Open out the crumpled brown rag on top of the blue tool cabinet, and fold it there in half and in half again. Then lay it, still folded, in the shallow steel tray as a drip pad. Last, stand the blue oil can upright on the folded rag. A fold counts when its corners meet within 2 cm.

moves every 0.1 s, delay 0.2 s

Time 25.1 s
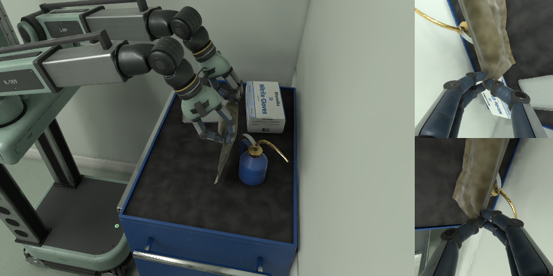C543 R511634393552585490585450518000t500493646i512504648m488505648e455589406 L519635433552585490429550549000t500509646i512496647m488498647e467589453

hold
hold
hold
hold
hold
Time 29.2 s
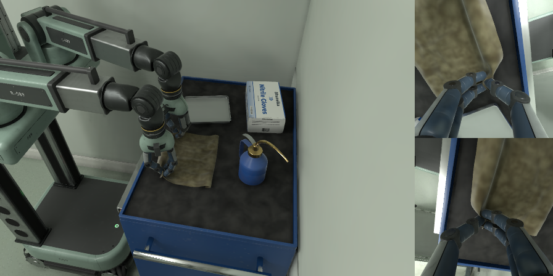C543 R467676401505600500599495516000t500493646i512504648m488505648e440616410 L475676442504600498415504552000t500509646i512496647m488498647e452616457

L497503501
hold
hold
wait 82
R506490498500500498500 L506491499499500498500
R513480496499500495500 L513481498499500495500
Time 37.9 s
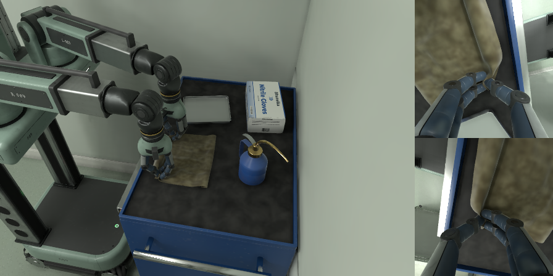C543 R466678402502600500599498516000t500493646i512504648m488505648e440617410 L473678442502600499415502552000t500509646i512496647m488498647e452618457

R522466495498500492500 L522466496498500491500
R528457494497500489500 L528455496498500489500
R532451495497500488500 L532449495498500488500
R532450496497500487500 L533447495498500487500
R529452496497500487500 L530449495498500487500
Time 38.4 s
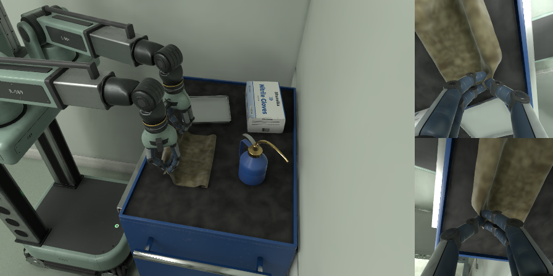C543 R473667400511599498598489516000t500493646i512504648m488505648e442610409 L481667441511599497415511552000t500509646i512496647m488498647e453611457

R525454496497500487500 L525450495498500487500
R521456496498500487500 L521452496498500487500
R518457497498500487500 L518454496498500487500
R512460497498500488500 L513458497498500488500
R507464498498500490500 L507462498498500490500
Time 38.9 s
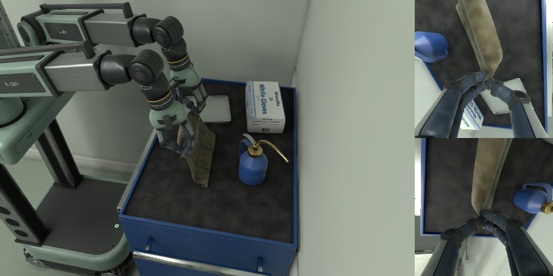C543 R485647398529595494595472517000t500493646i512504648m488505648e444596409 L493646439529596494419528551000t500509646i512496647m488498647e455595456

R503470499498500492500 L503468500498500492500
R500477500499500494500 L500475501498500494500
R500485501499500496500 L500485501499500496500
hold
L500497500
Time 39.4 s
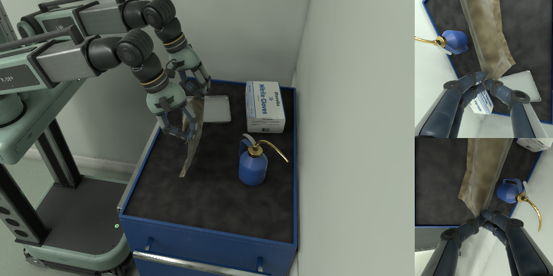C543 R488634397541591492590461517000t500493646i512504648m488505648e440587409 L495632438540591491423539550000t500509646i512496647m488498647e452585457

hold
hold
hold
hold
hold
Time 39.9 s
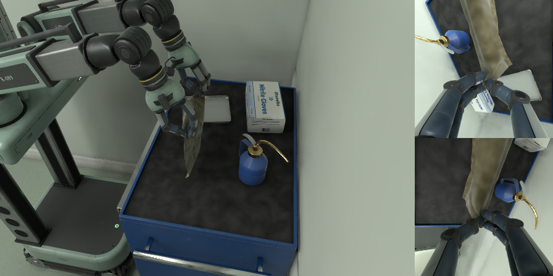C543 R488633397542590492590460518000t500493646i512504648m488505648e439586410 L496631438542591491423540550000t500509646i512496647m488498647e451584457

hold
hold
hold
hold
hold
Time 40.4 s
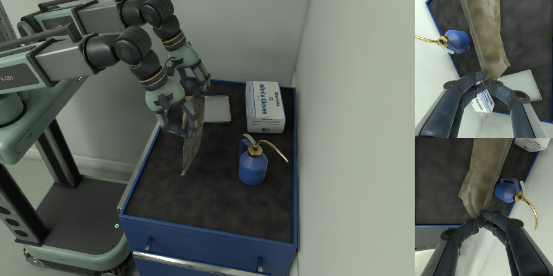C543 R488633397542590492590460518000t500493646i512504648m488505648e439586410 L496631438542591491423540550000t500509646i512496647m488498647e451584457

hold
hold
hold
hold
hold
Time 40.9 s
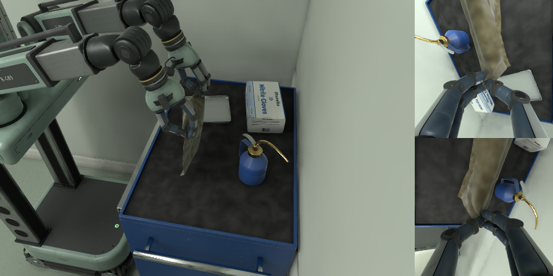C543 R488633397542590492590460517000t500493646i512504648m488505648e439586410 L496631438542591491423540550000t500509646i512496647m488498647e451584457

hold
hold
hold
hold
hold
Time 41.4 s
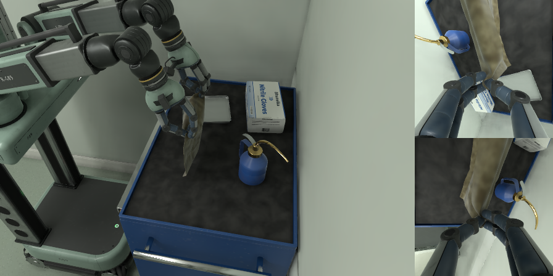C543 R488633397542590492590460518000t500493646i512504648m488505648e439586410 L496631438542591491423540550000t500509646i512496647m488498647e451584457

hold
hold
hold
hold
hold
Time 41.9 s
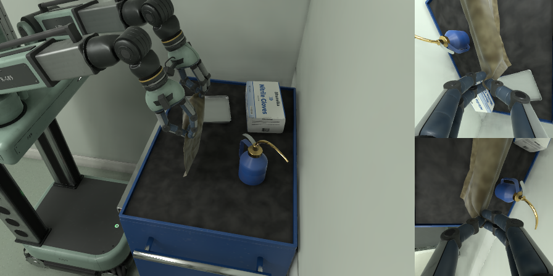C543 R488633397542590492590460517000t500493646i512504648m488505648e439586410 L496631438542591491423540550000t500509646i512496647m488498647e451584457

hold
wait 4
R522498496500500498500 L521498496500500498500
R544498492499500496500 L542499492499500496500
R561504489499500496500 L561503489499500496500
R559511489499500497500 L560511489499500496500
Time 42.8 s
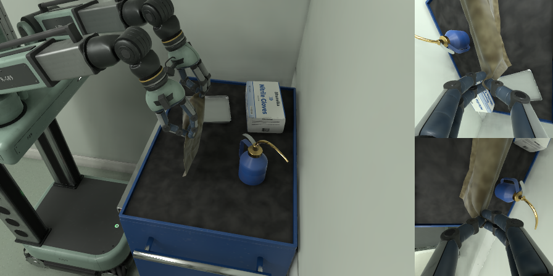C543 R489633397542590492590459517000t500493646i512504648m488505648e440586410 L497631438542590491423540550000t500509646i512496647m488498647e452584456

R525522496500500499500 L527520495500500499500
R486531503501500502500 L488530502500500502500
R462543508501500507500 L464542506501500507500
R458551508502500511500 L460553506502500511500
R463556508503500515500 L463559506503500514500
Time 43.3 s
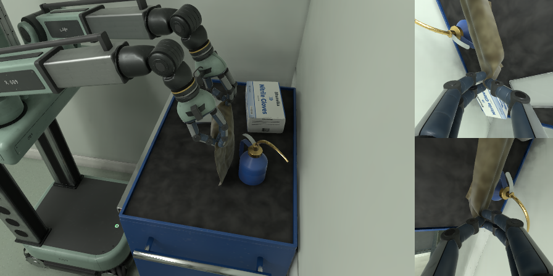C543 R505639394544589491589458518000t500493646i512504648m488505648e454591407 L513637434544589491424542550000t500509646i512496647m488498647e465588453

R466556507503500517500 L464560508503500517500
R464553508503500518500 L461556509503500518500
R461548509503500517500 L458551511503500518500
R458541509504500517500 L456544511504500517500
R457532509503500516500 L456536511503500516500
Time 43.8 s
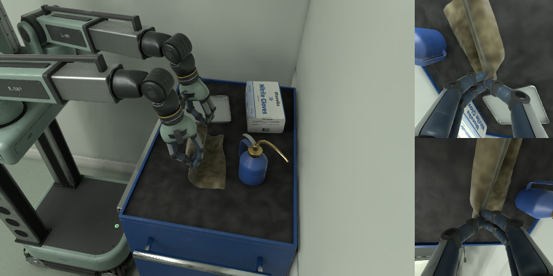C543 R488662397526596495595475517000t500493646i512504648m488505648e448606408 L496661437526596494418526551000t500509646i512496647m488498647e460605454

R460524507503500514500 L459526510502500514500
R464517507503500511500 L464518508501500511500
R472511505502500507500 L472512506501501508500
R479507504 L480508504
R488503503 L489505503
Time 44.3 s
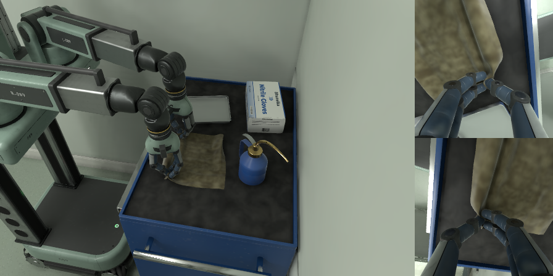C543 R471676401506600499599495516000t500493646i512504648m488505648e443616409 L478676442505600498415506552000t500509646i512496647m488498647e454616457

R494501502
R498500501500500501500
hold
L500499500
hold
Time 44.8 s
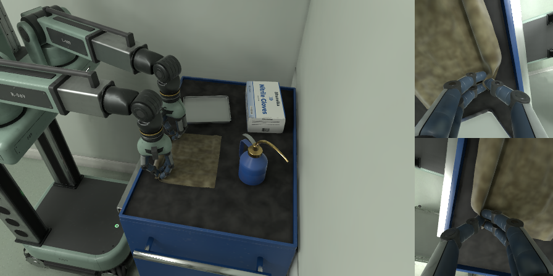C543 R465678402503600500599498516000t500493646i512504648m488505648e440617410 L473678443502600498415502552000t500509646i512496647m488498647e452618458

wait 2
R496500500 L496500502m500513493
R492500499t500508495i500495496m500495496 L492500504t500492496i500503497m500504497
R487501498t500491499i500512499m500511499 L488501506t500508499i500487500m500486500
R486500498t500482499i500522499m500520499 L487500507t500520500i500477500m500480499
R488492499t500478500m500520500 L489492506t500522500i500477500m500481499
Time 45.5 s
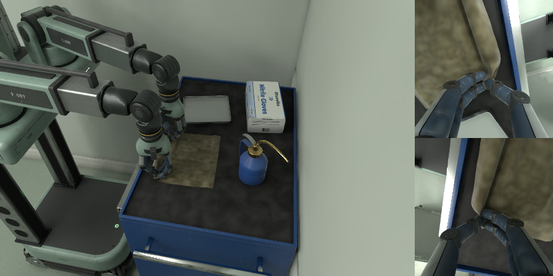C543 R464678402502600500599498516000t500493646i512505647m488506647e439618410 L472678443502600498415502552000t500509645i512495646m488497647e451618458

R493482499500501500500t500483500i500516500m500516500 L494483504500499500500m500482500
R502477499500503500500t500492500m500508500 L502478501500496500500t500507500i500493500
R511477499500506500500 L510478500500492500500t500501500
R521482499500510500500 L519482499500487500500m500498500
R529487499500513500500 L525486498500483500500
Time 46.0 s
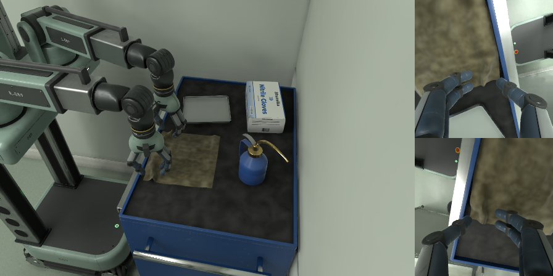C543 R461673401502600500599498514041t500470645i512528647m488528647e435615409 L469673445502600498414502550042t500531645i512471646m488472646e447615460

R533490498500514500500 L529489497500480500500
R534491498500515500500 L529491497500479500500
R532491497500514500500 L527492497500481500500
R528492497500513500500 L523493497500483500500
R519494498 L516494498500489500500
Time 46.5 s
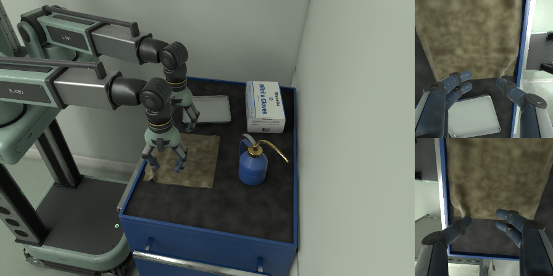C543 R473668400502600500600498495042t500470645i512529647m488529647e446610408 L479668444502600499404502527042t500530645i512471647m488471646e457610458

hold
hold
R500499500
hold
hold
R499508500 L500509500
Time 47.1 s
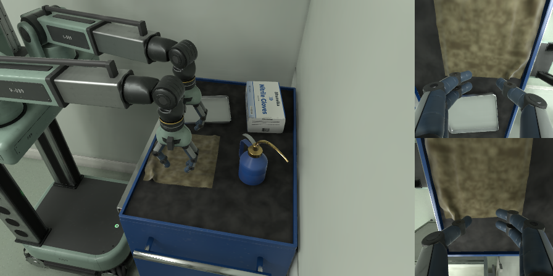C543 R479667399502600500599498486042t500470645i512529647m488529647e454608407 L484667443502600499401502515042t500530645i512471647m488471646e463608457

R499517500500501500500 L501518500
R498526500 L501526500
R499528500 L501528500
R498525500 L500524500
R499518500 L500518501
R499510500 L500510501
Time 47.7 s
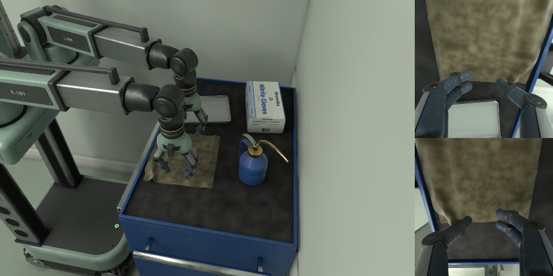C543 R479675399502600500599498485042t500470645i512529647m488529647e453616407 L485675443502600499401502515042t500530645i512471647m488471646e463616456

hold
hold
hold
Rt500505500i500495500m500495500 Lt500496501i500505500m500505500
hold
Ri500495500m500495500 Lt500496500i500505500
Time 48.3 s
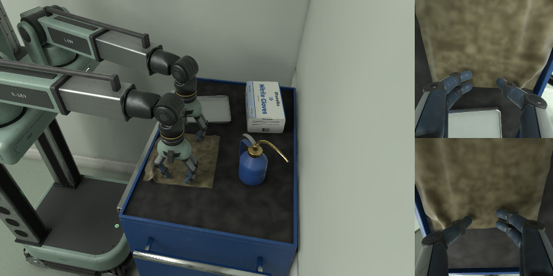C543 R478678399502600500599498485042t500470645i512529647m488529647e453618407 L485678443502600499401502515042t500530645i512471647m488471646e463618457

Rt500505500i500495500m500495500 L500502500t500495500i500505500m500505500
Ri500495500m500495500 Lt500495500i500505500
Rt500504500i500495500m500495500 Li500505500m500505500
Rt500504500i500495500m500495500 Lt500496500i500505500m500505500
Rt500504500i500495500m500495500 Lt500496500i500505500
